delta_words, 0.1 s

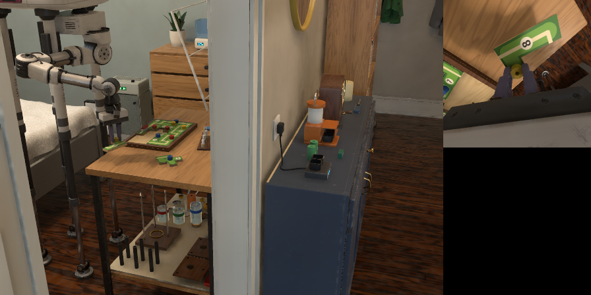R -457 760 1954, 0 100 0, -81 0 -58, 20. Base. Camera 820, -1 38 92, 100 1 0

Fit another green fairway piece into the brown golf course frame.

R right 16 away 19 cw 9 close 19
